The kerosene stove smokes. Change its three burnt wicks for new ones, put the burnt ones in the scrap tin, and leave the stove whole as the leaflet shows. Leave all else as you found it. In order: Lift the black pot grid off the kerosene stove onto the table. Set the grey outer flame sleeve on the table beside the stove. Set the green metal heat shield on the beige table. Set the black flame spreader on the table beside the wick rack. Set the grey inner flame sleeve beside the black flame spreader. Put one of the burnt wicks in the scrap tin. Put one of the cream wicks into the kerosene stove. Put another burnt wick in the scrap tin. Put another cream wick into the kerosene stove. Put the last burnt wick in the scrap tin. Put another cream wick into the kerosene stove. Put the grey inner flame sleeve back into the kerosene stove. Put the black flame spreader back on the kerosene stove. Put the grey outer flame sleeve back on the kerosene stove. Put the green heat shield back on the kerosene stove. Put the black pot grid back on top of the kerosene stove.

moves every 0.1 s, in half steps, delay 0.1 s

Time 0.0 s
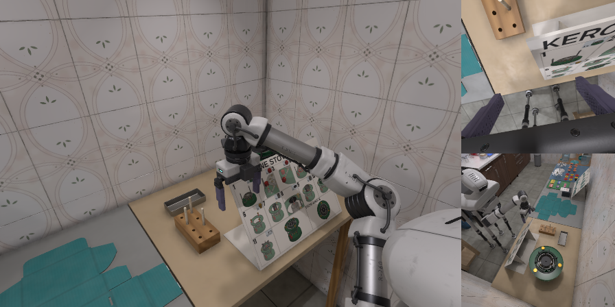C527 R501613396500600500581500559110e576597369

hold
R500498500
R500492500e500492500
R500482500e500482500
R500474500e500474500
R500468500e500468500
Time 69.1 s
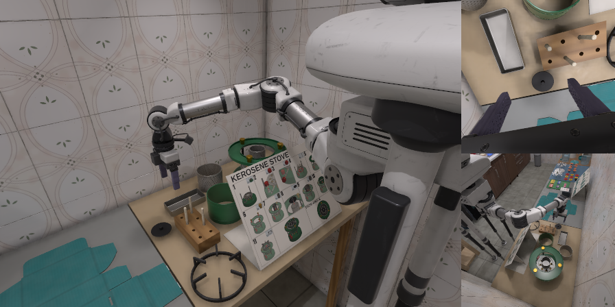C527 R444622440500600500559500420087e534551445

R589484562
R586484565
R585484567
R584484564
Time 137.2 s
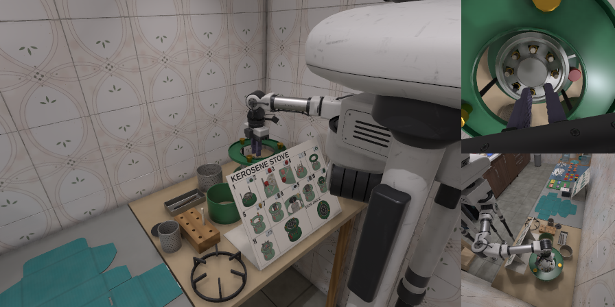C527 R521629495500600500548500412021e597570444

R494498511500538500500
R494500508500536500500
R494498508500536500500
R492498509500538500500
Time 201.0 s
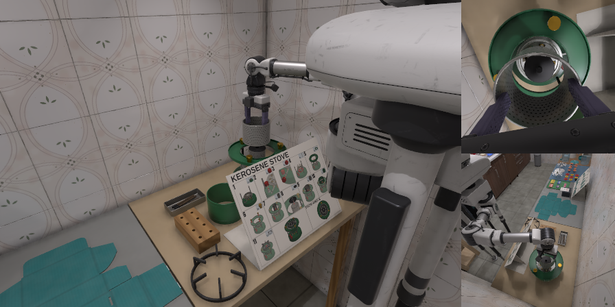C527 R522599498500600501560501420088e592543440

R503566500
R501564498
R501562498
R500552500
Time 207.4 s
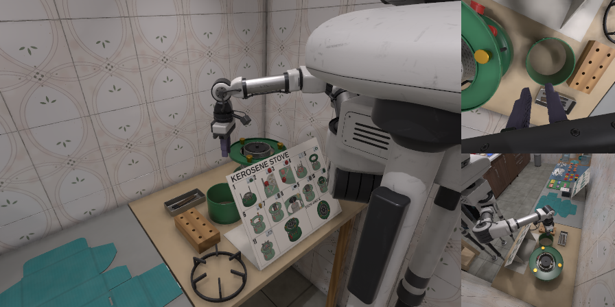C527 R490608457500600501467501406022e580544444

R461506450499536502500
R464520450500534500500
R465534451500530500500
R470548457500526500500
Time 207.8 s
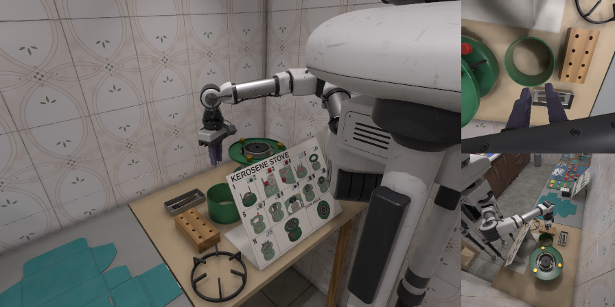C527 R481611446500600500444500417022e573545446

R475562464500522500500
R483570473500516500500
R490574481499510502500
R493576489499506502500
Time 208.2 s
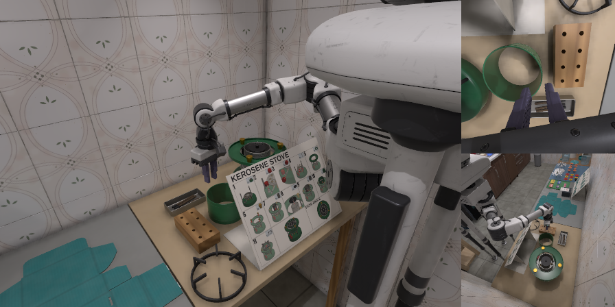C527 R477625439500600500432501426022e565548448

R495576496
R497562500
R499544502
R500522500
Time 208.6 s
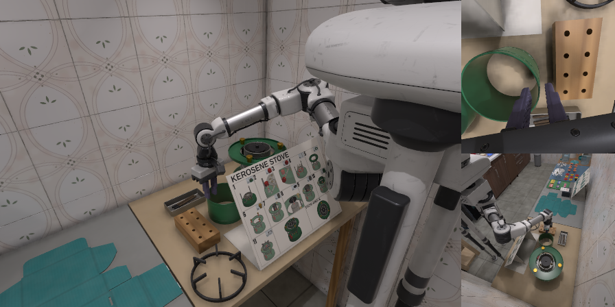C527 R476640439500600500431500428022e562556450

R500508500
hold
hold
R500512500
R500524500
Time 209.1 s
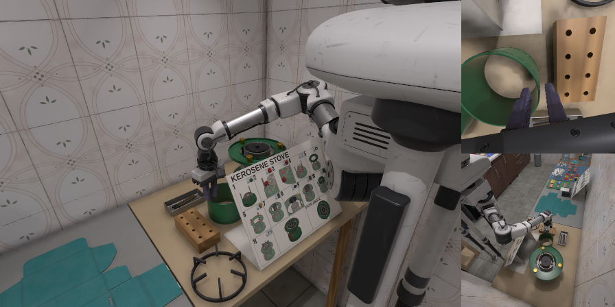C527 R476642439500600500431500428022e562557450

R500530500
R500528500
R500518500
hold
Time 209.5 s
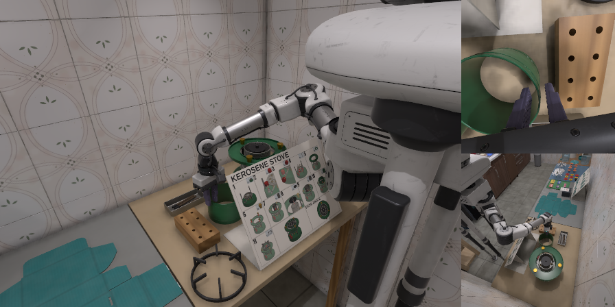C527 R476647439500600500431500428022e561560451

hold
hold
R500500500500500500478
hold
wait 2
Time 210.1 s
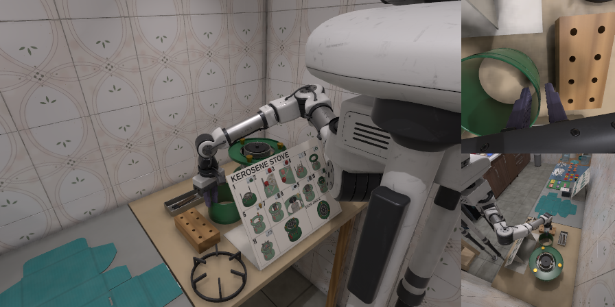C527 R476648439500600500431500428018e561561451

hold
hold
hold
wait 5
R500484500
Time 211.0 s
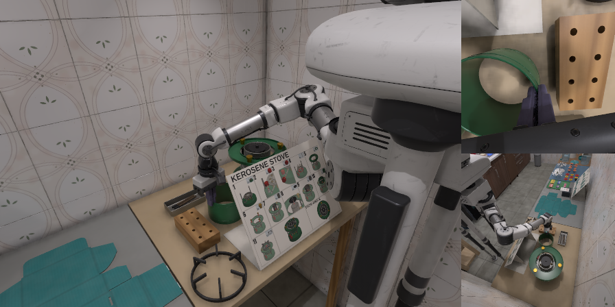C527 R476648439500600500431500428003e561561451

R500464500
R500444500
R500430500
R502424501
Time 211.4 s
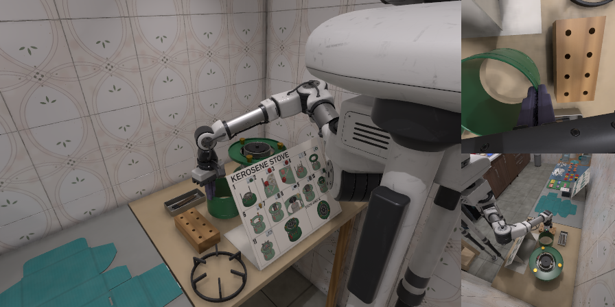C527 R476639439499600500431499428003e562557450

R502424501
R500426500
R501424498
R501424498
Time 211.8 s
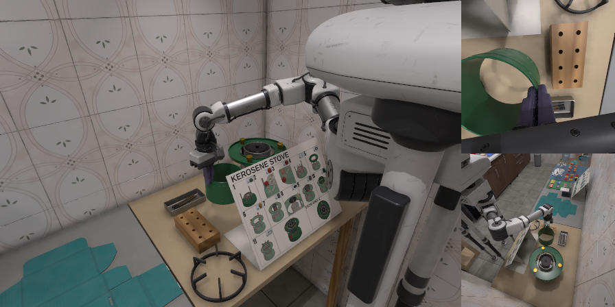C527 R476623439499600500431499428003e564549448

R498424499e504488495
R498424499e502506501
R500424500e503494497
R504424501
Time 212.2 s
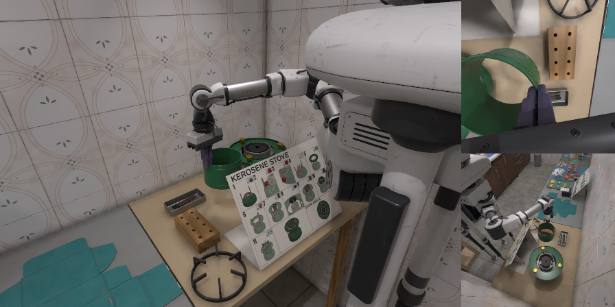C527 R476606438499600500431499428003e566545447

R507426504501498498500
R515444513501490498500
R522464521500482500500
R530484527500478500500
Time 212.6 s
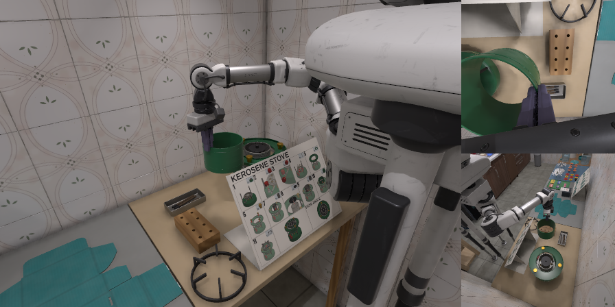C527 R478593440500600500435500424003e568540445

R537494530501476498500
R540498530501472498500
R540498530501472498500
R540498530501474498500
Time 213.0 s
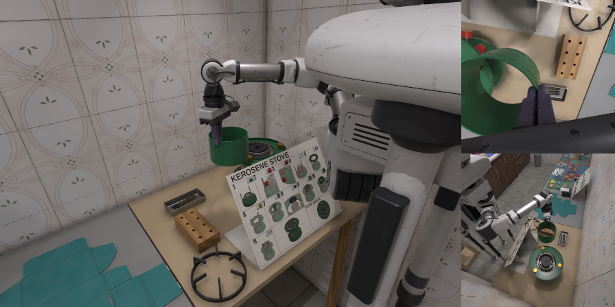C527 R486591446500600500451500413003e575542445

R537498530500474500500
R537500530500472500500
R539500532501472498500e535504492
R537498530501474498500e532498490
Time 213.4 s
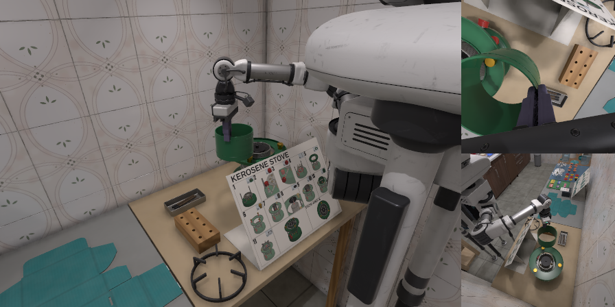C527 R494591453500600500470500405003e583546444

R537498530501474498500e530506491
R539498532501472498500e531512494
R541496531501472498500e531512494
R540496530500474500500e531512494
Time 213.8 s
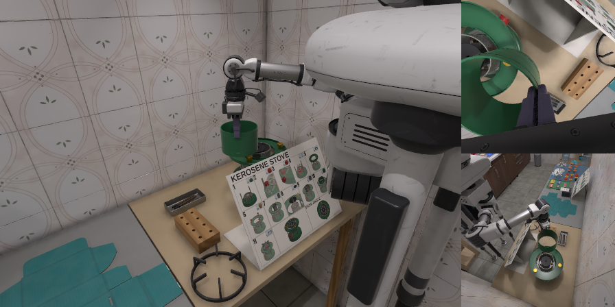C527 R503591460500600500490500400003e589547443

R537498530500474500500
R536500532501472498500
R539500532501472498500
R539498532502474501500
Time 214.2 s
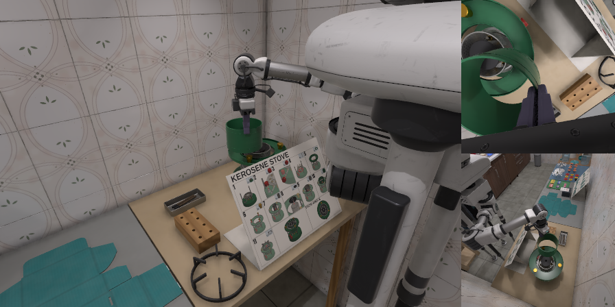C527 R511591466501600500511500401003e595550441

R540498533502474501500e526500488
R539500532500472500500e523496488
R539500532501472498500e522500489
R540500530501474498500e521494487
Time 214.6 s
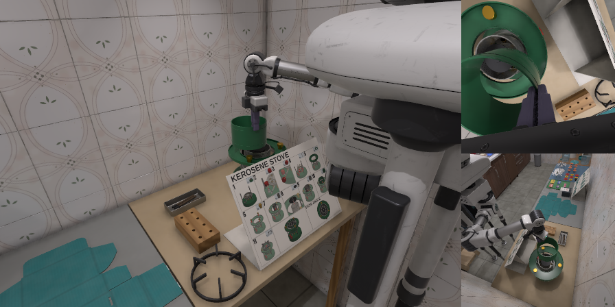C527 R520591473500600500532500405003e601551439

R540500530500474500500e522484482
R537500530502474501500e520490485
R536504529503474500500e518504491
R531518525501476498500e517516496
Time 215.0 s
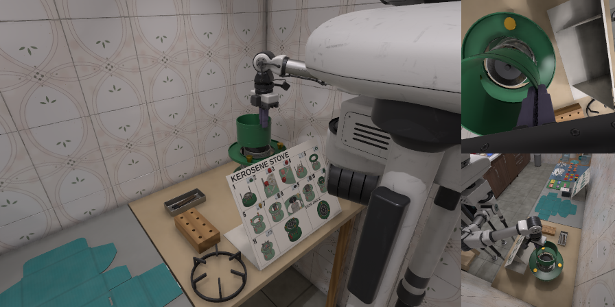C527 R528591480500600500550500413003e605550436

R528532520500482500500e515522497
R515538513e513522497
R506536505502498501500
R502520501
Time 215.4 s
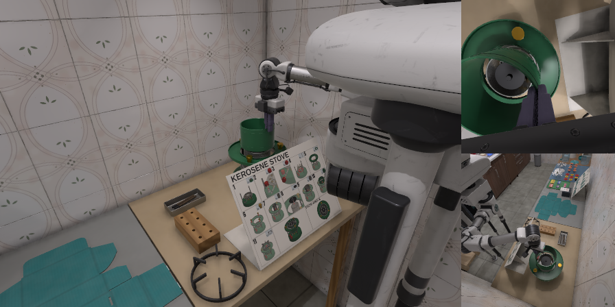C527 R533599484500600500559500419003e608554436

R500506500
hold
hold
R499506502
R499516502
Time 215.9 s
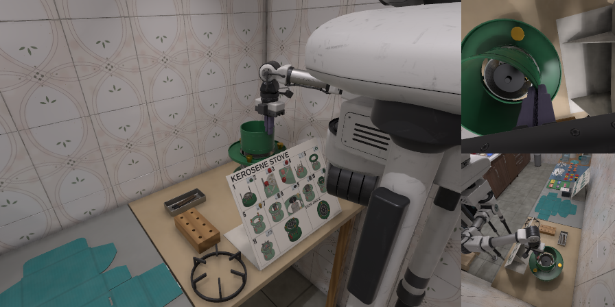C527 R533601484500600500559500419003e608555436

R499524502
R502530501
R500534500
R500534500
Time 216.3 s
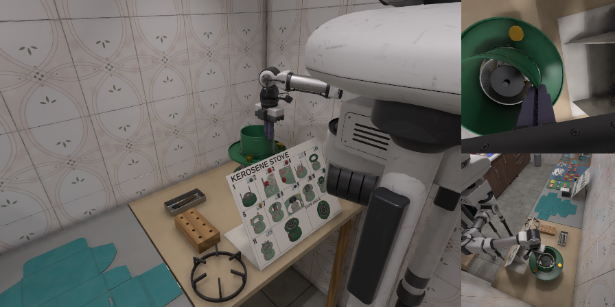C527 R533607484500600500559500419003e609558436

R499534502
R499534502
R497532500
R498532499
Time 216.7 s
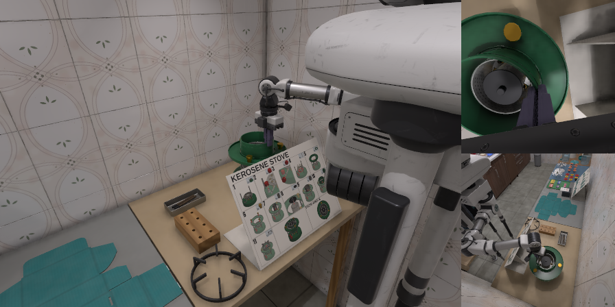C527 R533614484500600500559500419003e609562436

R500526497
R501518498
R500510500
hold
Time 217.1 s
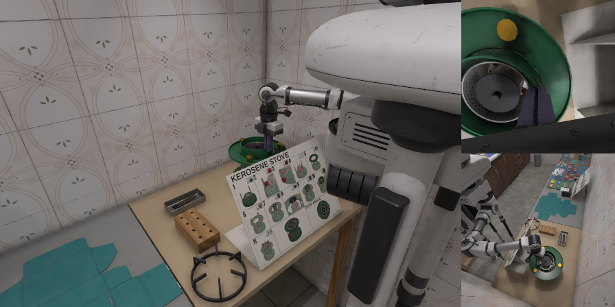C527 R533620484500600500559500419003e610564437

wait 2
R502500501
R504502501
R504506501
R503508500
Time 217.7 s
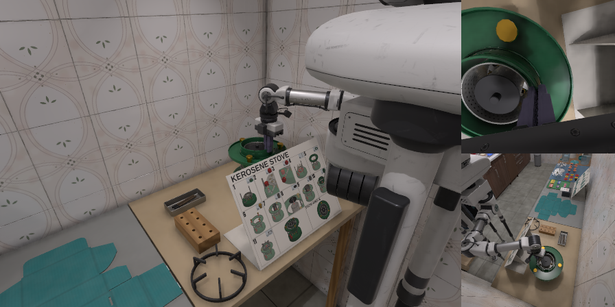C527 R533620484500600500559500419003e610565437

R502510501
R502508501
R500506500
R501506498
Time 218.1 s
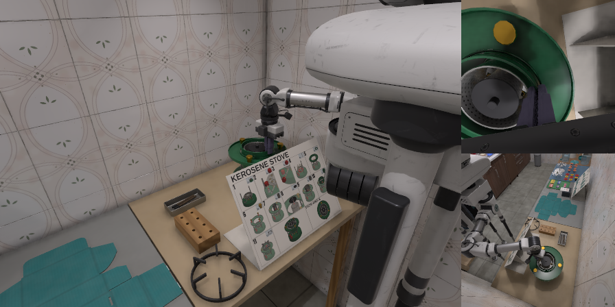C527 R533622484500600500559500419003e610566436

R500504500
hold
hold
R502500501500500500500
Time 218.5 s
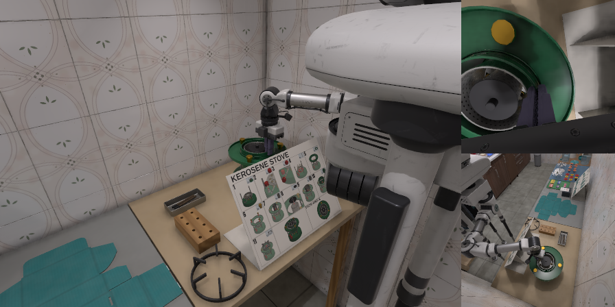C527 R533623484500600500559500419003e610566436

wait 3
R500502500
hold
hold
R500502500500500500514
R500502500500500500505
hold
hold
R501500498
hold
